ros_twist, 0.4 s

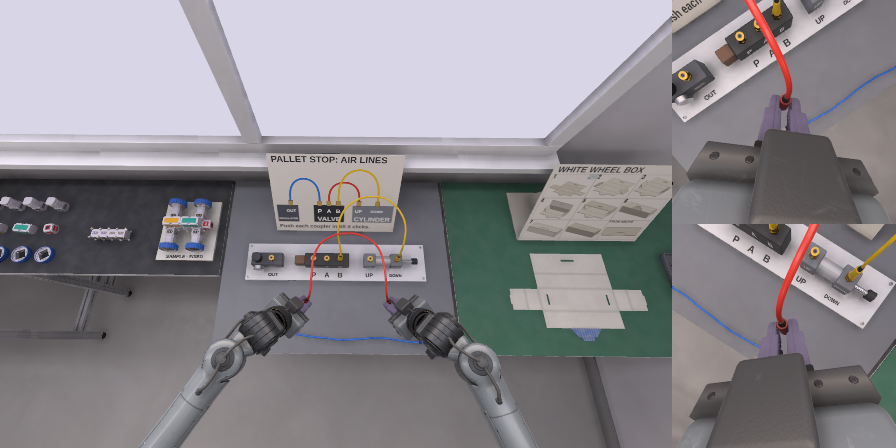R 304 -152 183, 39 32 -86, 66 -75 1, 13. L 307 89 184, 37 -34 -86, -70 -72 -2, 13. Base. Head 0 69. Camera 216 0 1020, 36 0 -93, 0 -100 0

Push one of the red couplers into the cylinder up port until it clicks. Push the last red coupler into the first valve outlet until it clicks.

right_twist: {linear: {x: 0.086, y: 0.056, z: 0.013}, angular: {x: 0.36, y: -0.46, z: -0.32}}
right_gripper: {position: 0.000}
left_twist: {linear: {x: 0.085, y: -0.087, z: 0.014}, angular: {x: -0.41, y: -0.45, z: 0.36}}
left_gripper: {position: 0.000}
cmd_vel: {linear: {x: 0.000, y: 0.000}, angular: {z: 0.000}}
head: {pan: 0.00, tilt: 0.00}
